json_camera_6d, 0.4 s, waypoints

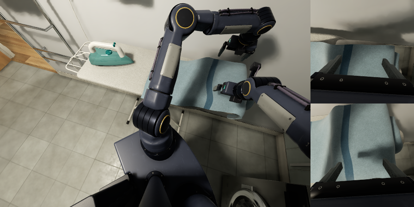R 338 -52 584, 16 -4 99, 95 27 -14, 110. L 412 -256 684, 9 21 97, 95 27 -15, 110. Camera 1533, 0 -44 -90
{"right": {"position": [0.338, -0.052, 0.584], "rotation": [0.259, -0.962, -0.083, 0.953, 0.269, -0.140], "gripper": 0.110}, "left": {"position": [0.412, -0.256, 0.684], "rotation": [0.290, -0.941, 0.172, 0.953, 0.267, -0.146], "gripper": 0.110}}

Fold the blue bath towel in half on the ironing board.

{"right": {"position": [0.303, -0.030, 0.614], "rotation": [0.221, -0.972, -0.075, 0.966, 0.229, -0.122], "gripper": 0.110}, "left": {"position": [0.378, -0.235, 0.716], "rotation": [0.249, -0.952, 0.179, 0.965, 0.229, -0.127], "gripper": 0.110}}
